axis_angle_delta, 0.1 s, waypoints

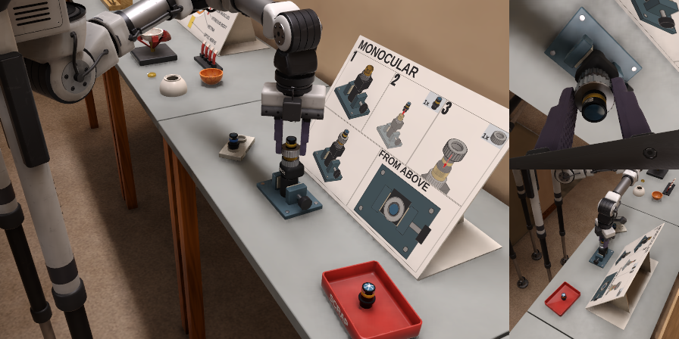R 531 -318 117, 0 0 -100, 66 -75 0, 34. Base. Camera -81 -909 613, 56 63 -54, 75 -66 1

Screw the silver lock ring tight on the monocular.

position: 0.1 -0.1 0.4; rotation: -0.16 -0.26 -0.95 0.5; gripper: 0.0
base: 0.0 0.0 0.0
